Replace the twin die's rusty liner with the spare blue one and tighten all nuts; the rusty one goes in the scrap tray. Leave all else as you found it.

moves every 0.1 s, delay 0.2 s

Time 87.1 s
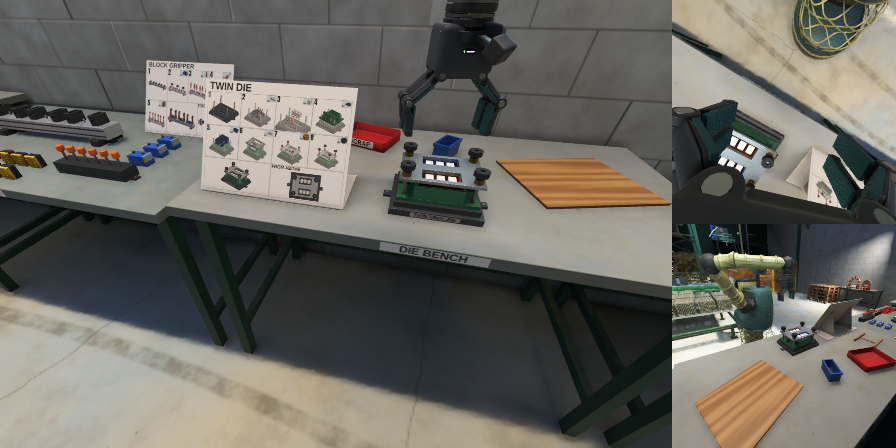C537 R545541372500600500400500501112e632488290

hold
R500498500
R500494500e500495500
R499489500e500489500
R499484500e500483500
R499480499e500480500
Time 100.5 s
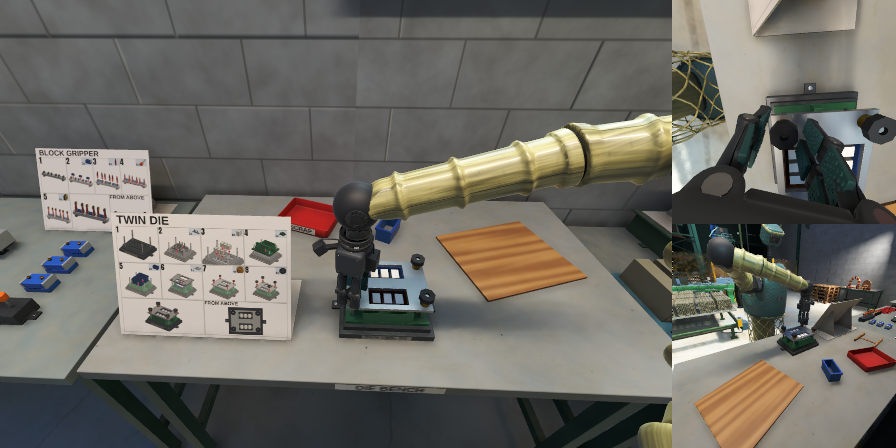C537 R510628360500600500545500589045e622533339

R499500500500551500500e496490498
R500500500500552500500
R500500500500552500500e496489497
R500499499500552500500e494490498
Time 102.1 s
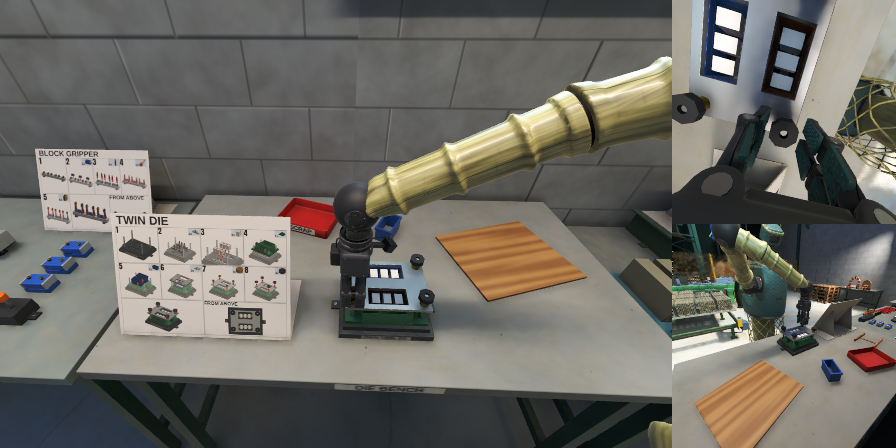C537 R510629360500600500461500408045e610510333

R500500500500554500500e484479493
R500499500500554500500e482478492
R500499500500555499500e480477491
R500499500500557499500e477476490
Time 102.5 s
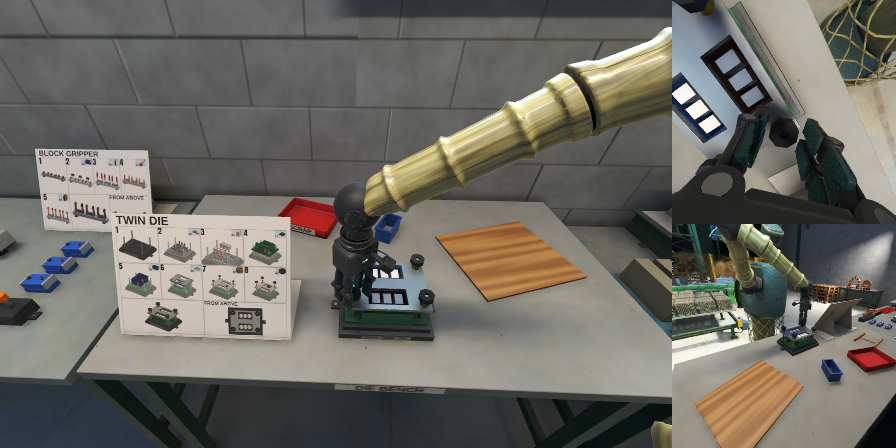C537 R510629360500600500407500464045e603501330

R500500500500557500500e475474489
R499500500501557500500e472473489
R500500499500558499500
R500499499500558500500e465473485
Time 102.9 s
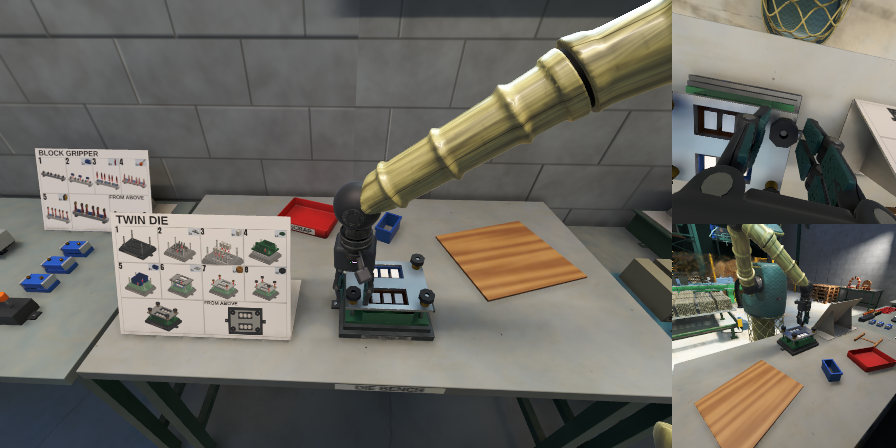C537 R510629360500600500412500547045e592490326

R500499500500546500500
R500499500500529500475e481488492
R500500501500514500500
hold
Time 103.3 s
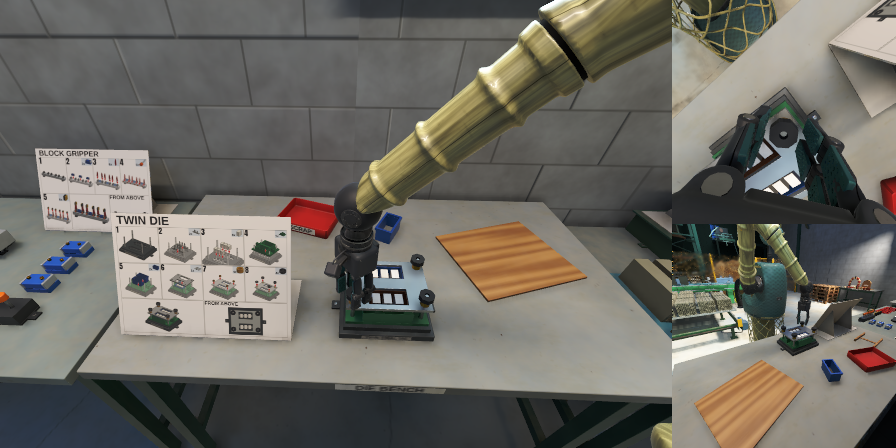C537 R510628360500600500460500592045e580481322

hold
R500500500500498500500
R499500500500481500500e514509505
R499500500500459500500e528519511
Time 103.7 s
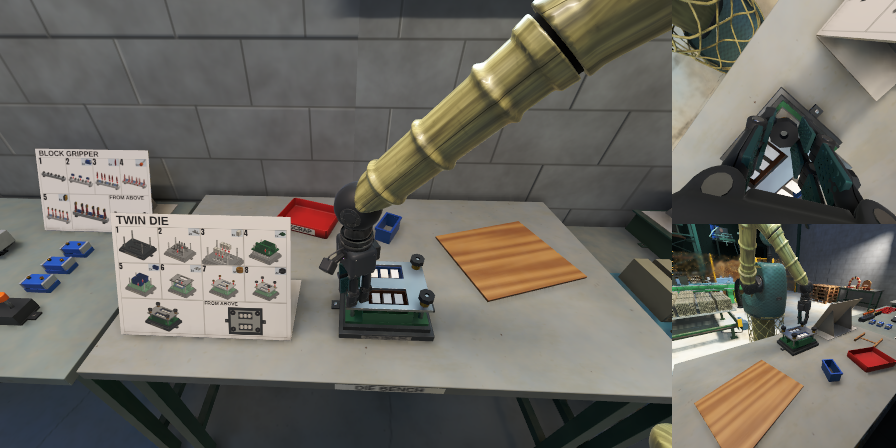C537 R510628360500600499463500593031e579481321

R499499500500446500500e535526515
R499499500500443501500
R499499500499443501500e533528514
R499499500499443501500e531529513
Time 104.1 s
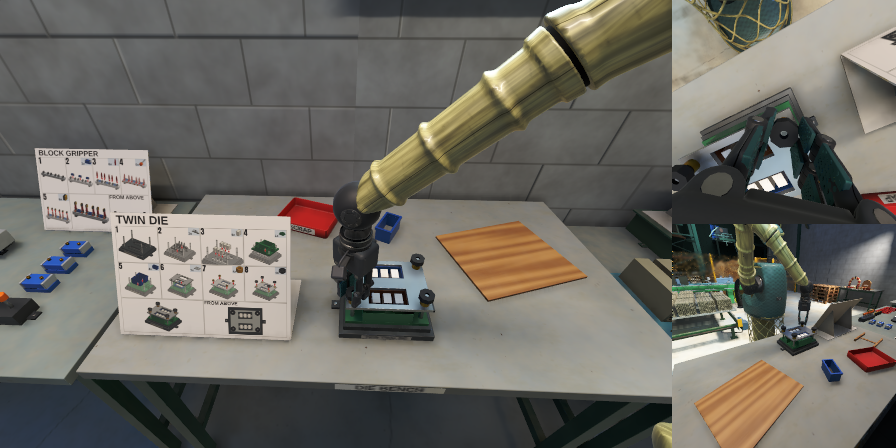C538 R510628360501600500411500547031e592490326

R499499500499444501500e528528511
R499499500499446501500e524527509
R499499500500446501500e522525508
R499499500500446501500e520524508
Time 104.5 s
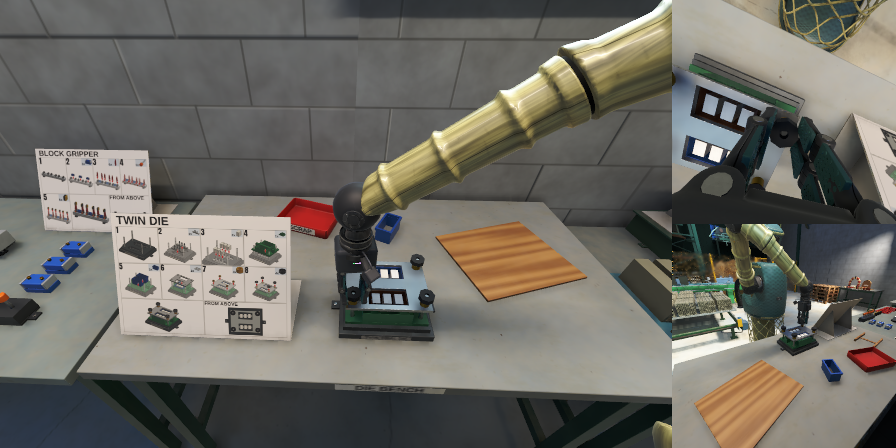C537 R510628360501600500403501475031e603501330

R499499500499446500500e517523508
R499499500499446500500
R499499500499446501500e515520505
R499499500499446501500e515521505
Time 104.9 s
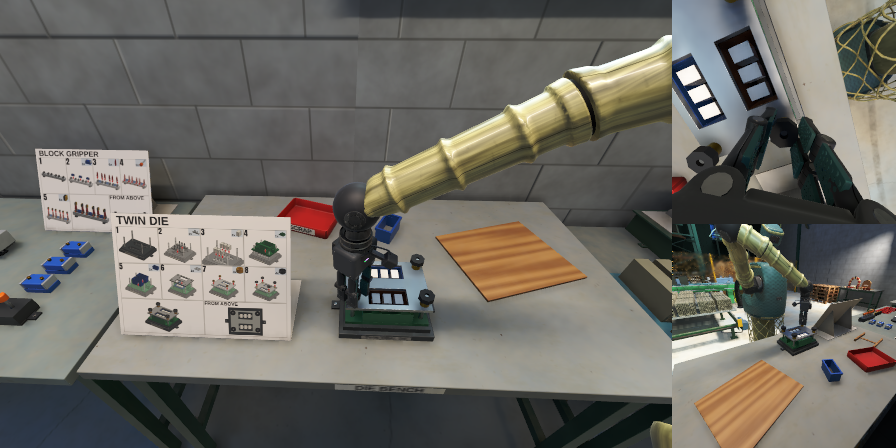C537 R510628360501600501459501409031e609510333

R499499500499447501500e513520505
R499499500499447500500e512519505
R499499500499446500500
R499499500499447500500e508517504
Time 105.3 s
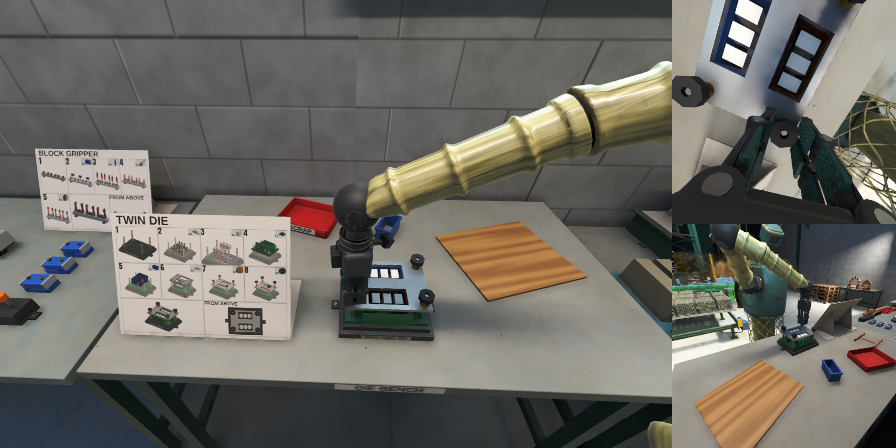C537 R510628360500600501537501407031e615518335

R499499500499448500500
R499499500499449500500e507514503
R499499500499449500500e505516504
R499499500499448500500
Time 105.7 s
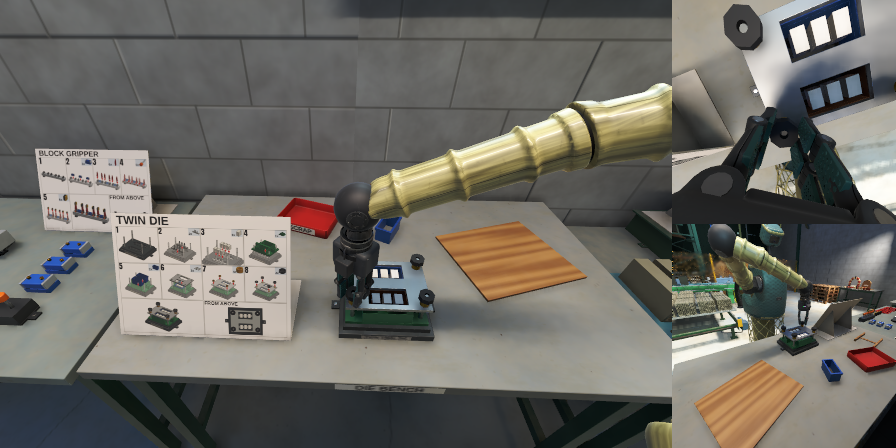C537 R510628360500600501588501452031e618524337

R499499500499448500500e504512503
R498499500500449500500e504512503
R498499500500449500500e503512503
R498499500500449500500
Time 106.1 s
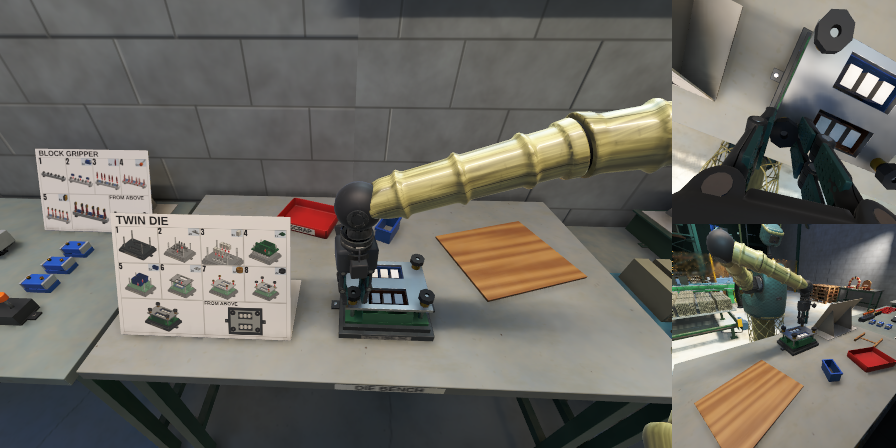C537 R510628360500600500597500526031e621530338

R498499500500448500500e503511503
R498499500500456500500
R498499500500476500500
hold
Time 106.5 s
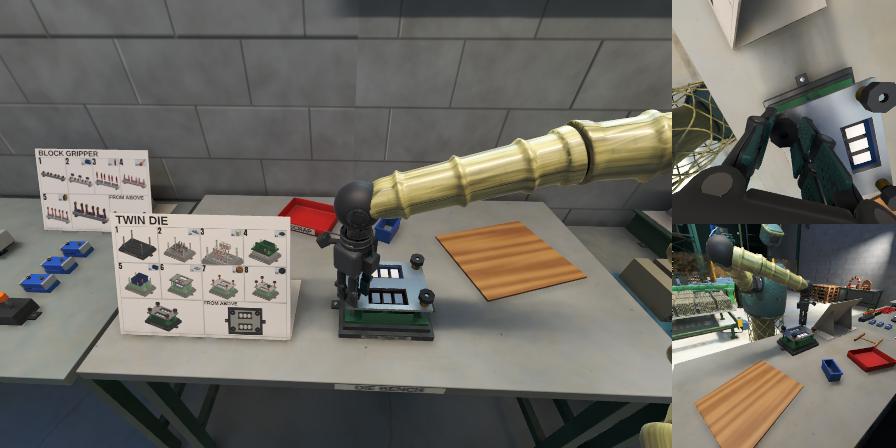C537 R510628360500600500553500585031e622534339

hold
R498499500500500500514
hold
hold
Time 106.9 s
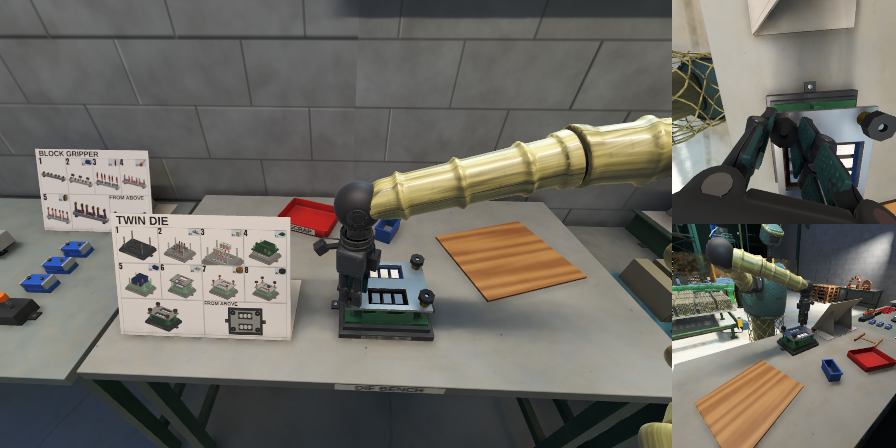C537 R510628360500600500541500591031e622534339

hold
R500500500500502500500
R500500500500518500500e501498499
R500500499500538500500e497496499
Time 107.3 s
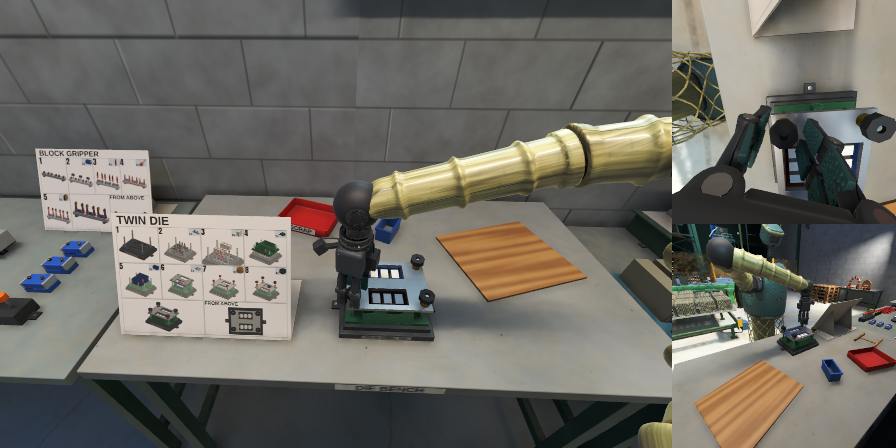C537 R510628360500600500541500591045e622534339

R500500499500550500500
R500499500500553500500e497488497
R499499500500553500500
R500500500500552499500e495489498
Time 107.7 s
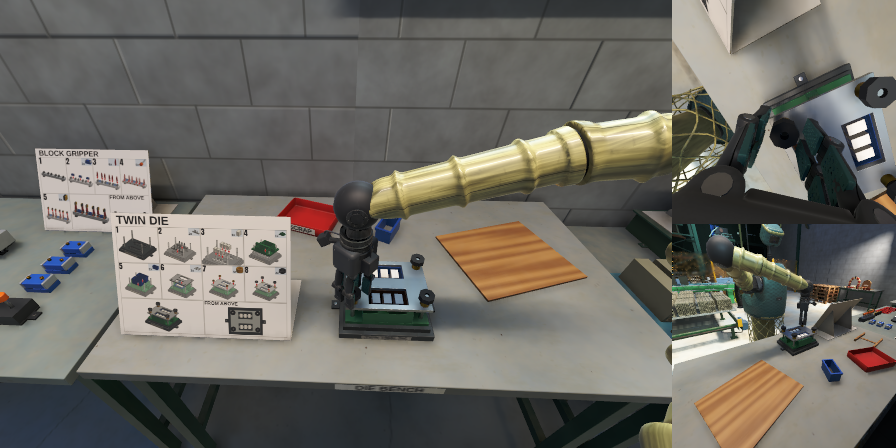C537 R510628360500600500589501546045e621531338

R500500499500552499500
R500500500500553500500e495487497
R499499500501553500500e495488498
R499500500500552500500
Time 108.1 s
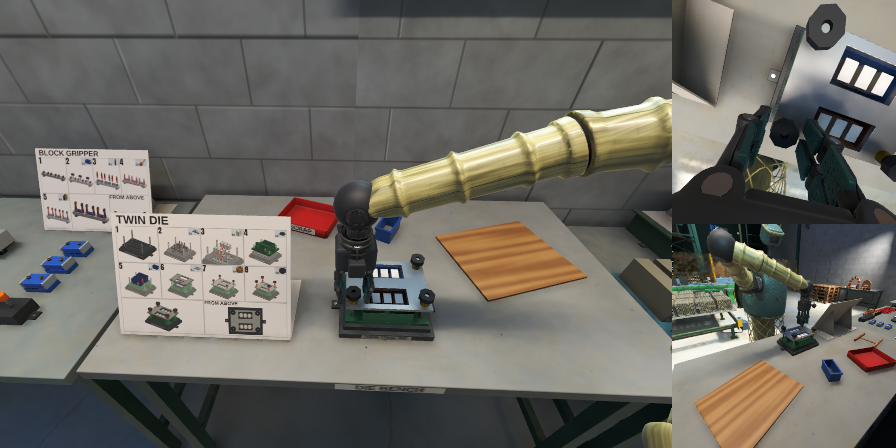C537 R510628360500600500598500479045e618525337

R500500500500552500500e493485496
R500500499500552500500e492485496
R500499499500552499500e491486497
R500499500500553500500
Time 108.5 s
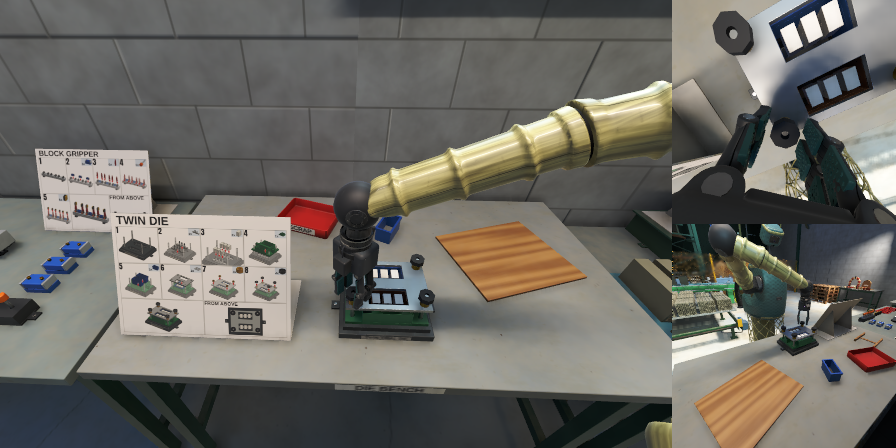C537 R510628360500600500546500411045e616519335

R499500500500553500500e490483495
R499499500500553500500e489483496
R500499500500552499500
R500500500500552500500e487481494
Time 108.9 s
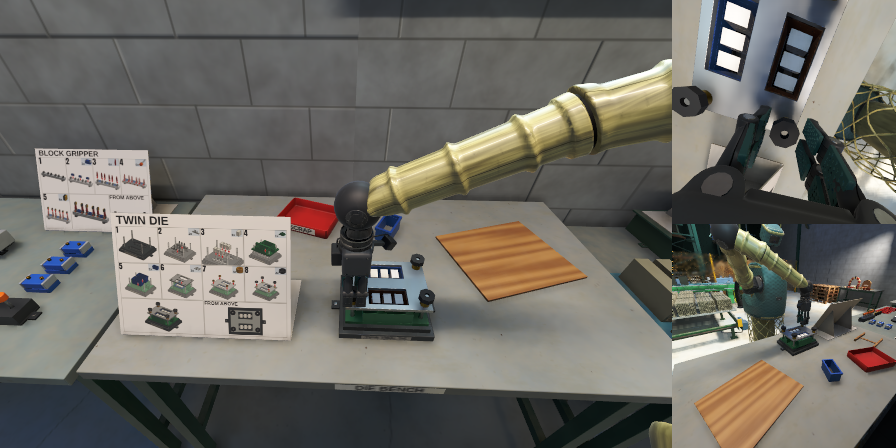C537 R510628360500600500469500405045e611512334

R500500500500553500500e487483494
R500500500500554500500e485481493
R500499500500554500500e482478492
R499499499500555499500e480477492
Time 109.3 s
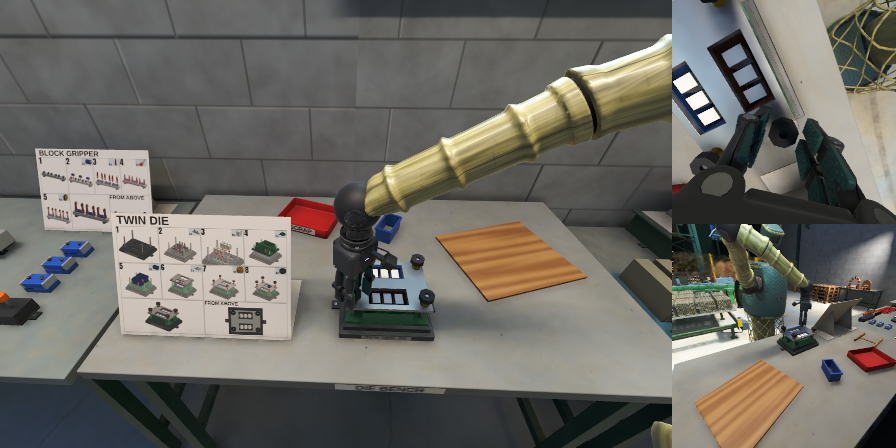C537 R510628360500600500411500455045e605503331

R500499500500555499500
R500500500500555500500e475475489
R500500500500555500500e474475488
R500499499500555499500e471475488
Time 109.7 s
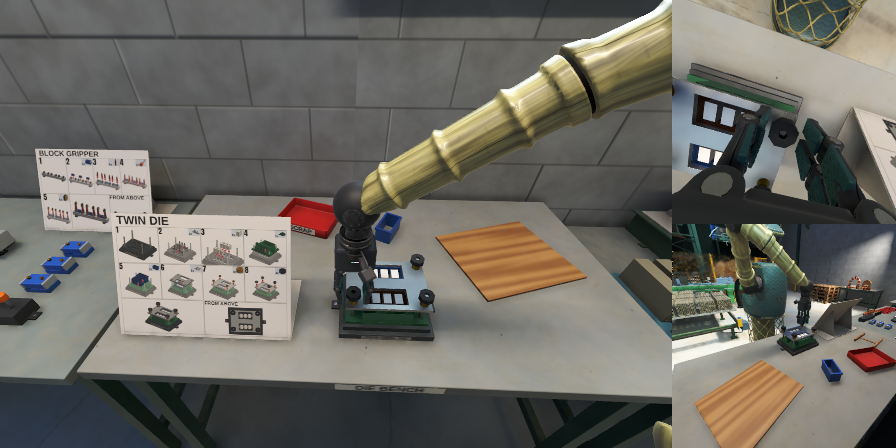C537 R510628360500600500406500535045e595493327

R500499500500553499500
R499499500501541500500e474480489
R500500500501527500475
R501500500500513500500
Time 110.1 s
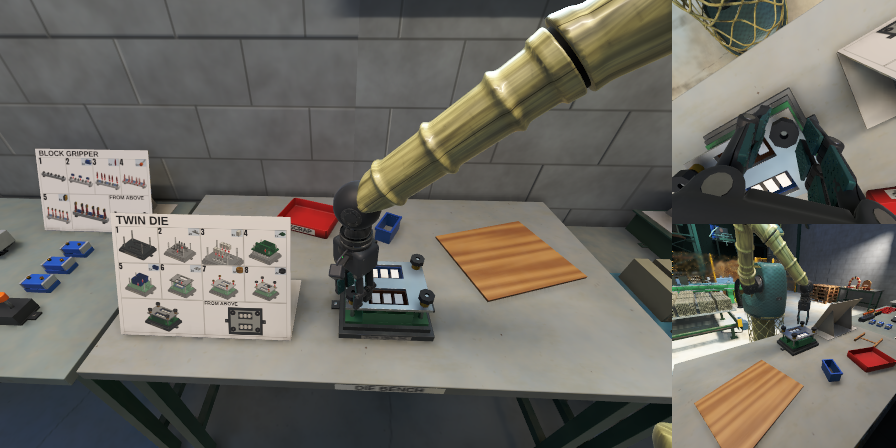C537 R510628360500600500455500589045e583483322

hold
hold
R500499500500497500500
R500499500500479500500e516511506
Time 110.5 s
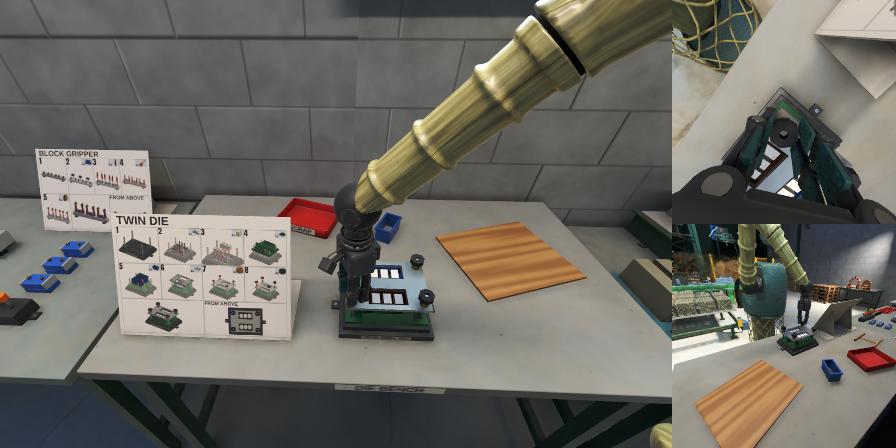C537 R510628360500600500465500594031e580481321

R499499500500457500500
R499499500499446500500e535527514
R499499500499443500500
R499499500499443500500e533530514
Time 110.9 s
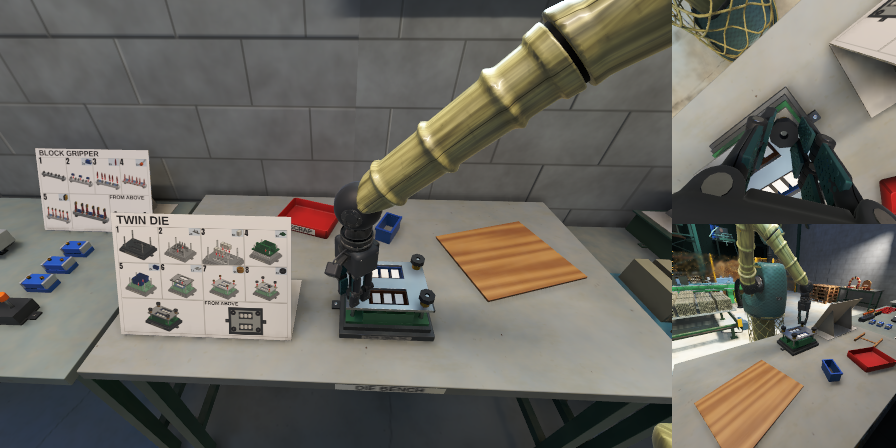C537 R510628360500600500423500564031e590488325

R499499500499443500500
R499499500499444500500e526527511
R499499500499445500500
R499499500499446500500e520524509
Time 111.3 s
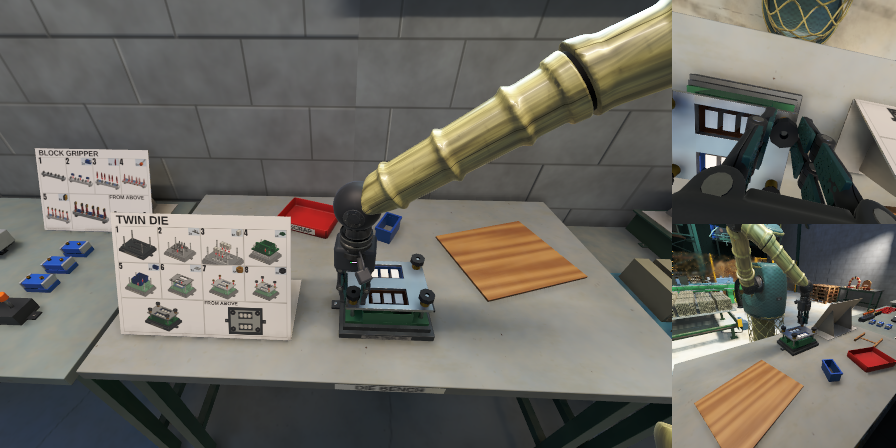C537 R510628360500600500400500495031e602499330

R499499500499446500500
R499499500499446500500e516523508
R499499500500446500500
R499499500499446501500e514519505
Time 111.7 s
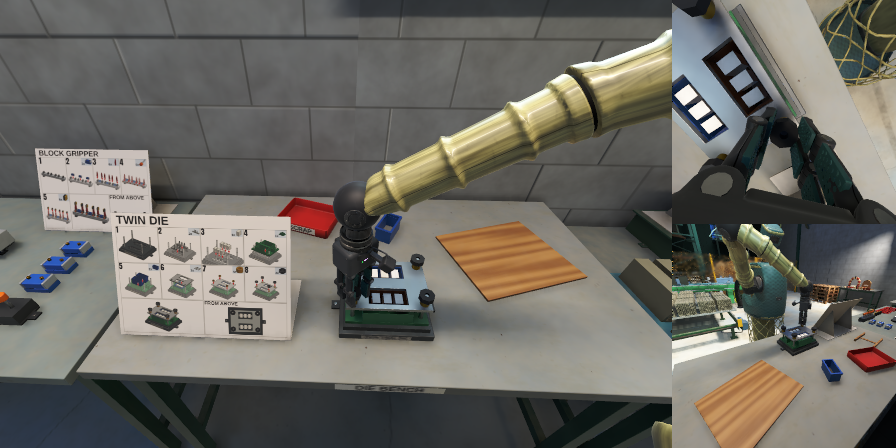C537 R510628360501600500443501418030e609509333

R499499500499446500500e513521506
R499499500499446500500
R499499500499447501500e510518504
R499499500499448500500e510517504
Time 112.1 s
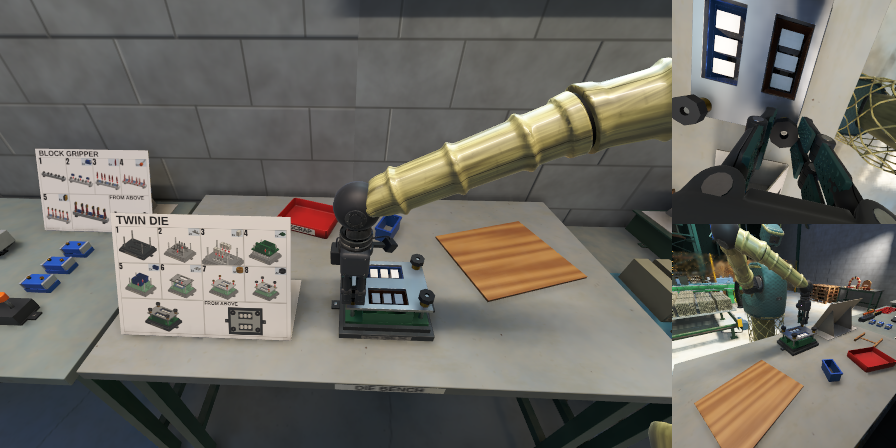C537 R510628360500600501519501402030e614517335

R499499500499448500500
R499499500499449500500e507515504
R499499500499449500500
R499499500499448500500e506513503
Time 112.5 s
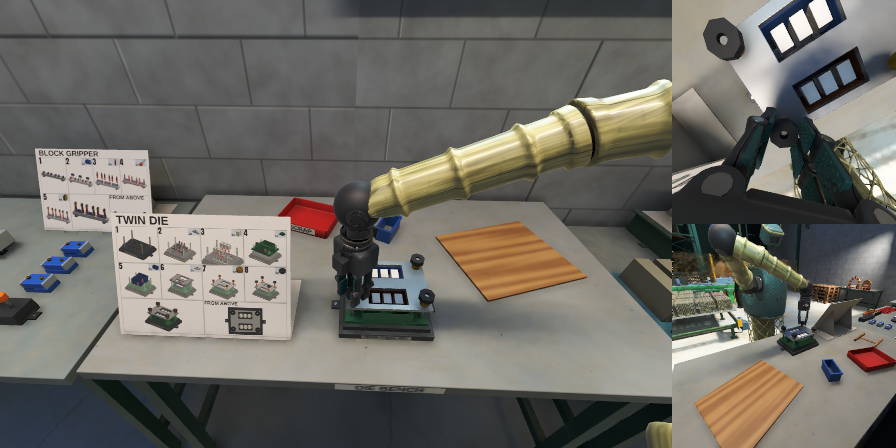C537 R510628360500600501576501435030e618523336

R499499500499448500500e504516504
R499499500499449500500
R498499500500449500500e503512503
R498499500500448500500
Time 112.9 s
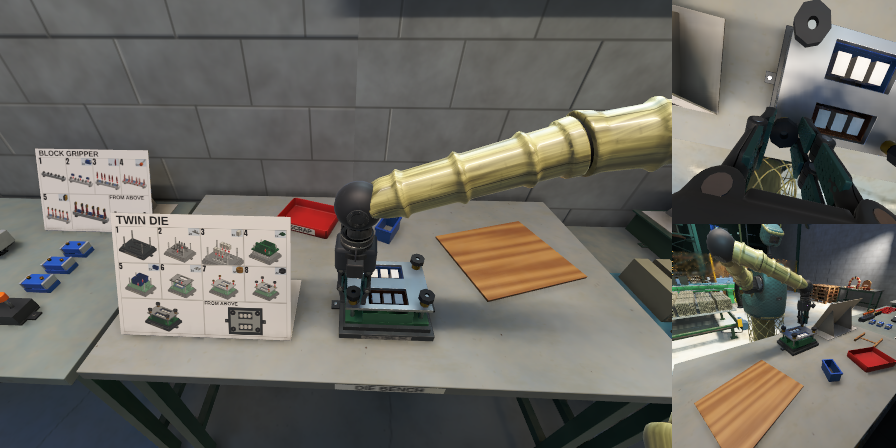C537 R510628360500600500599500516030e620529337

R498499500500448500500e503512503
R498499500500449500500
R498499500500457500500e502510503
R498499500500476500500
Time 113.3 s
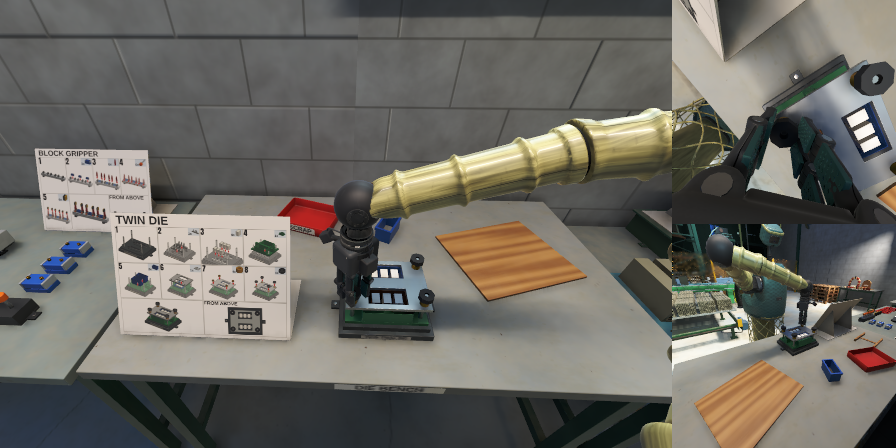C537 R510628360500600500560500580030e622534338

R498499500500492500500
hold
hold
R498499500500501500514
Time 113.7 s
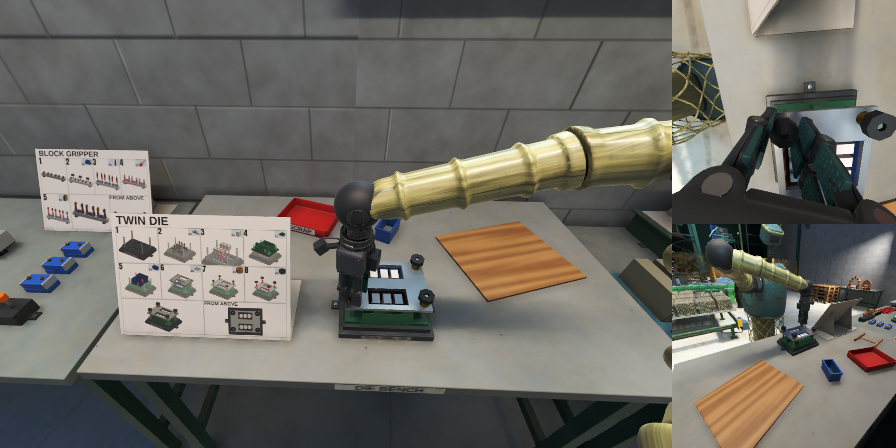C537 R510628360500600500541500591030e623536339

hold
hold
hold
R500500499500508500500
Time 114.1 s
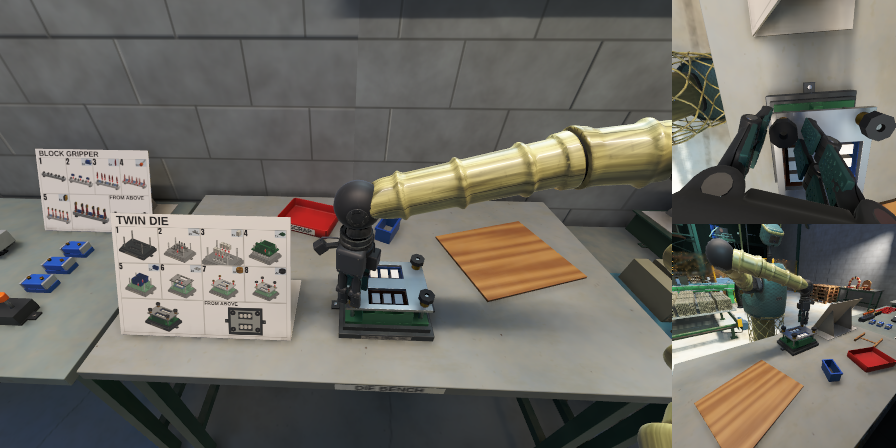C537 R510628360500600500541500591045e623535339

R500500499500528500500e497495499
R500500500500546500500
R500500500500552500500e495490498
R500499500500553500500
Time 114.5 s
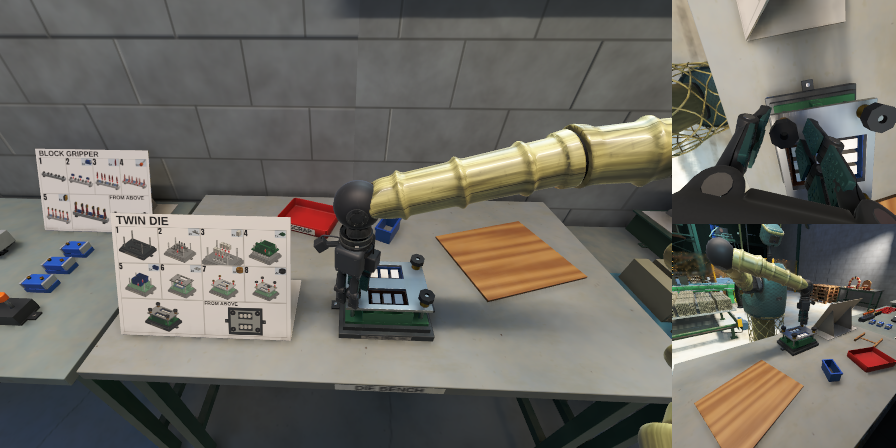C537 R510628360500600500565500576045e622533338

R500500500500553500500e495489498
R500499500500553499500e495489498
R499500499500553500500
R499500500500553500500e494486497
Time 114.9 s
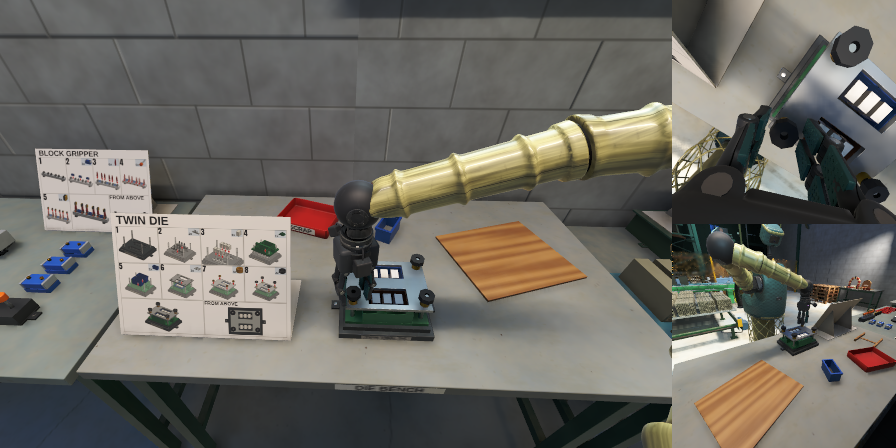C537 R510628360500600500600500498045e620528338

R500499500500553500500e494487497
R500500500500553500500e494487497
R500499500500553499500e493486497
R500499499500553499500
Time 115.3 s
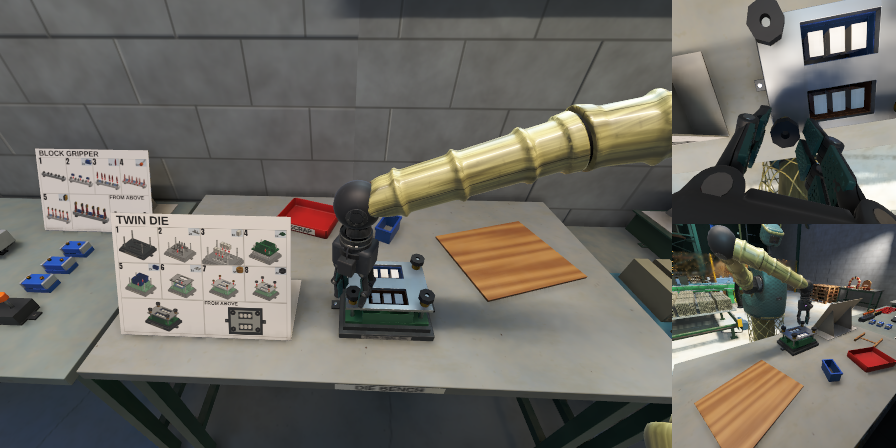C537 R510628360500600500575500434045e617522336

R499499500500553500500e491483496
R499500500500553500500e492485496
R500500500500553500500e490484496
R500500500500553500500e489482495
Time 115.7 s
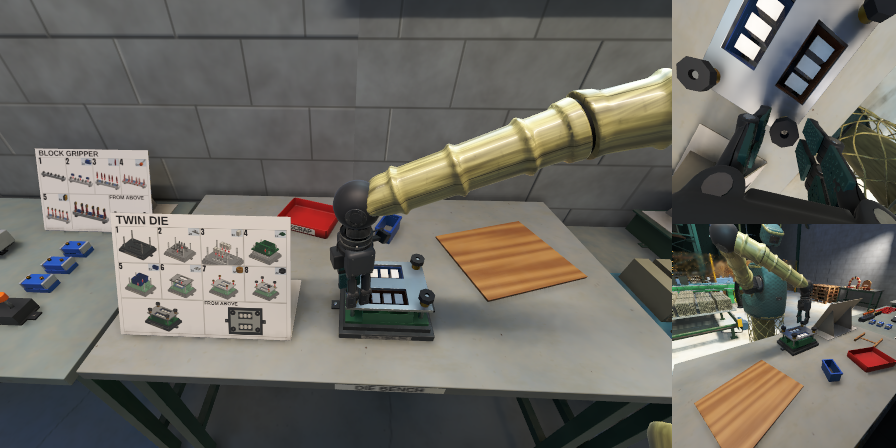C537 R510628360500600500506500400045e614515335

R500499500500553499500e488481494
R500500499500553499500
R500499500500553500500e485480493
R500499500500554500500e485480493
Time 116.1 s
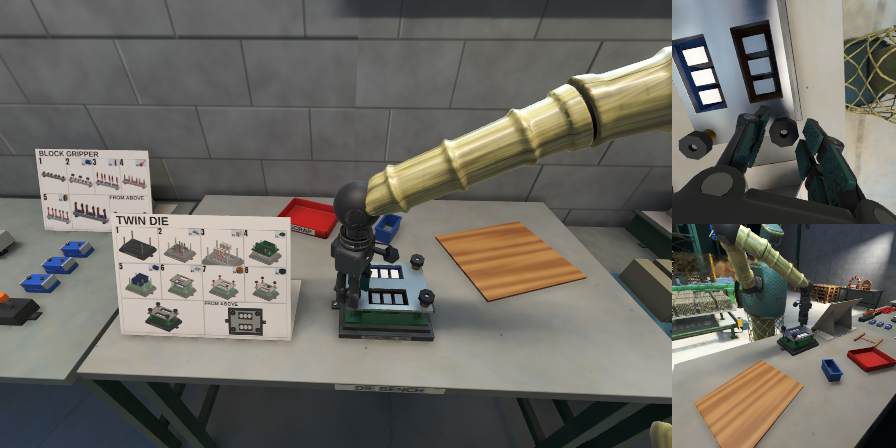C537 R510628360500600500426500433045e608507332

R500500500500556500500e482478493
R500500500501556499500e479476491
R499499499500549499500
R500499500500534500500
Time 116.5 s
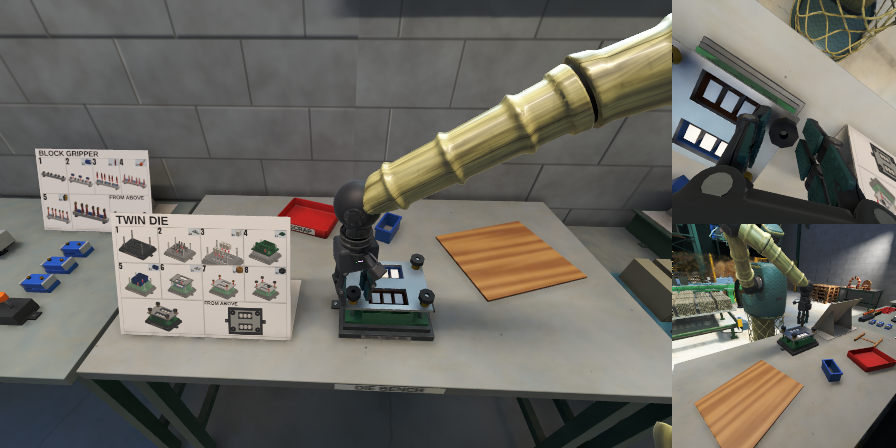C537 R510628360500600500400500498045e600498329

R500499500500519500475e493492496
R500500500500508500500
hold
hold
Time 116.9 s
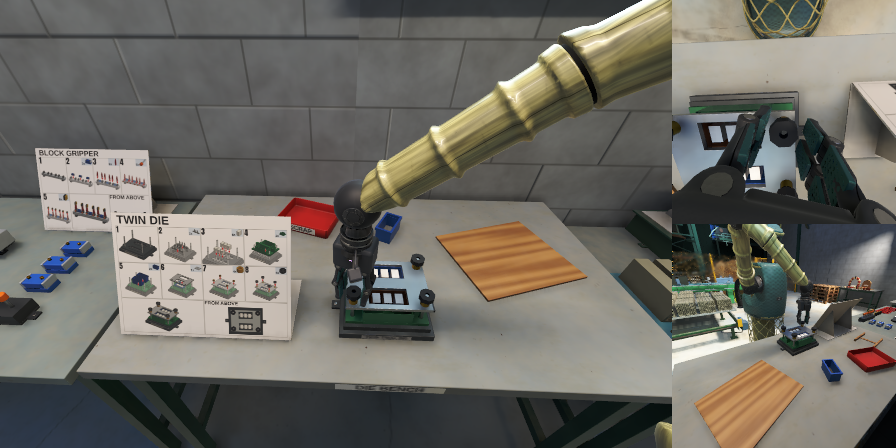C537 R510627360500600500409500542035e596493327

R500500500500489500500
R500500500500466500500e516515507
R499500500500449500500
R499500500500445500500e522525510
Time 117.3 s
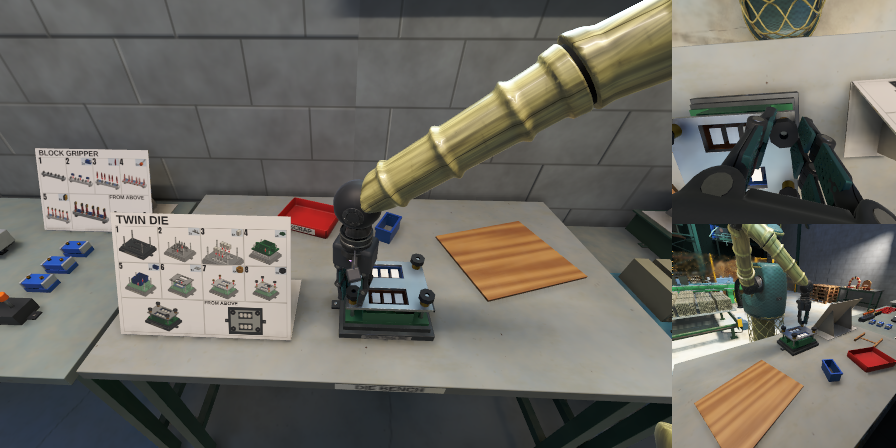C537 R510628360500600500402500521031e599496328

R499500500500445500500
R499500500500445500500e519524509
R499500500500445500500
R499500500499446501500e515522507
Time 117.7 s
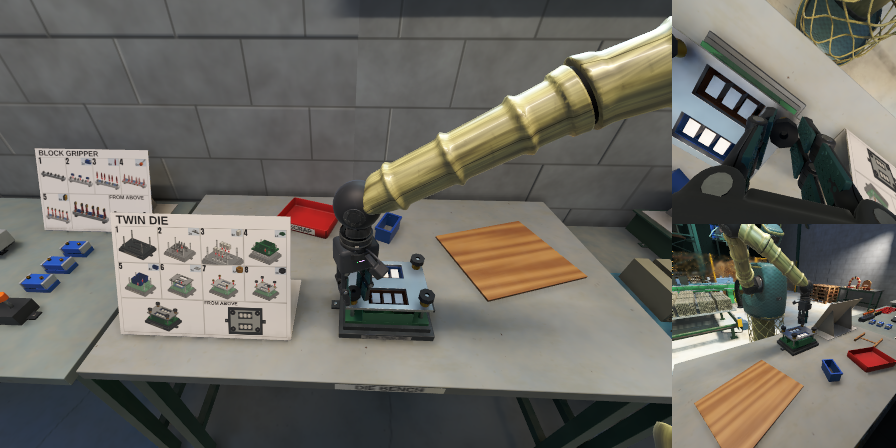C537 R510628360501600500418501443031e607506332

R499500500499447500500e515522506
R499500500499447500500
R498500500499447501500e512519505
R498500500499448501500e512521506
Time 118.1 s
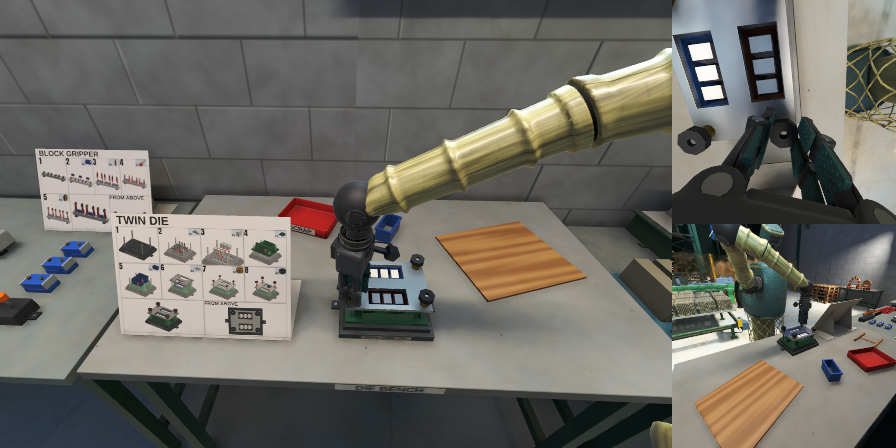C537 R510627360501600500483501401031e612513334

R498500500499448501500
R498500500499448501500e509517504
R498500500499447500500e509517504
R498500500499448500500
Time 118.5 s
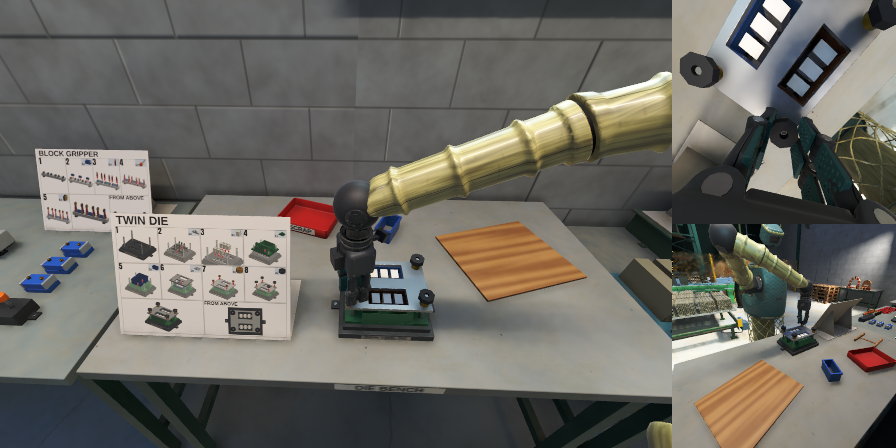C537 R510628360500600501557501418031e616521336

R498499500499448500500e506515504
R498499500499448500500
R498499500499447500500e505514504
R498499500499447500500
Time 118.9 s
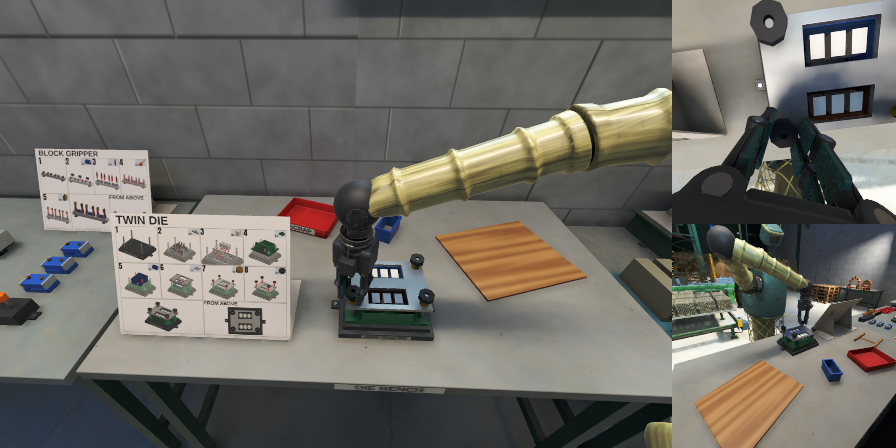C537 R510627360500600501596500472031e620527337

R498499500500448500500e504513503
R499499500500448500500
R499499500500448500500e503513503
R499499500500448500500
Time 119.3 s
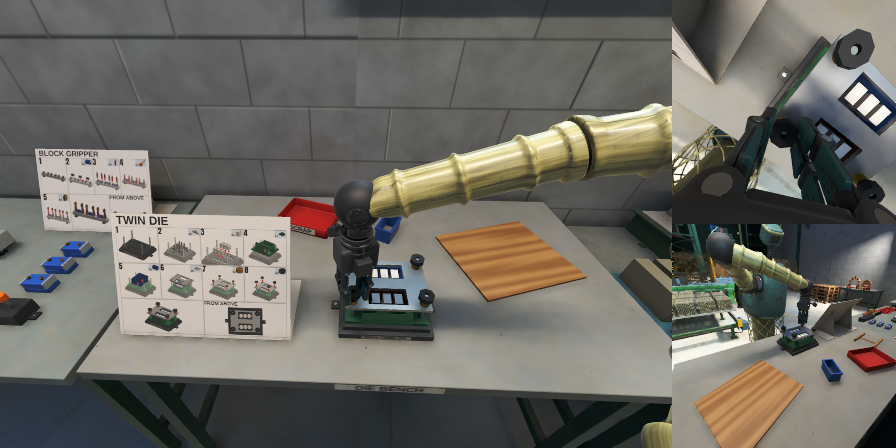C537 R510627360500600500588500548031e622532338

R499499500500461500500e502508502
R499499500500482500500
hold
hold
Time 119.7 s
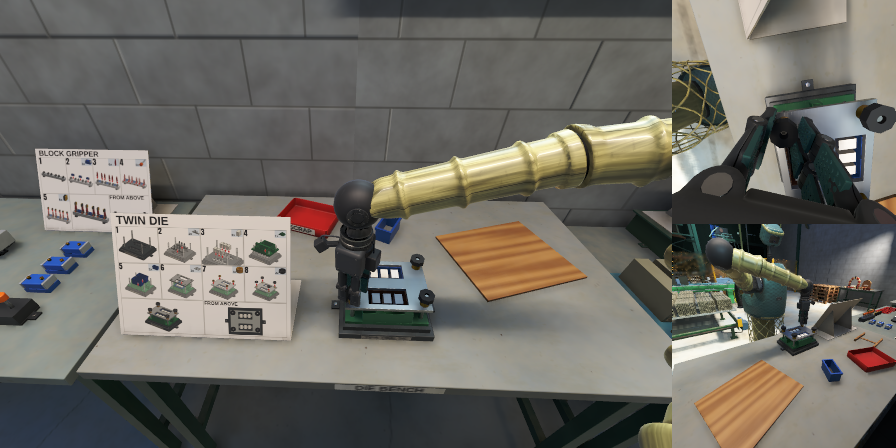C537 R510628360500600500542500591031e623536339

R499499500500500500514
hold
hold
hold
